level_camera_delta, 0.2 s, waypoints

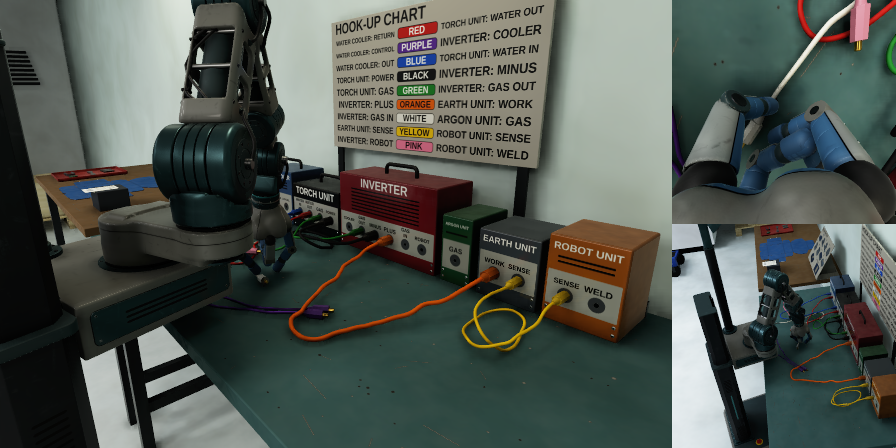R -167 369 925, -8 98 20, 95 1 32, 25, tips 0 -23 157, -12 0 129, 0 22 157, 23 0 97. Base. Camera 391, -1 28 96, 100 2 0

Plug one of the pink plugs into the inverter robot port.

R523502497499500499499t500501500i500500500m500500500r500500502 B500500500
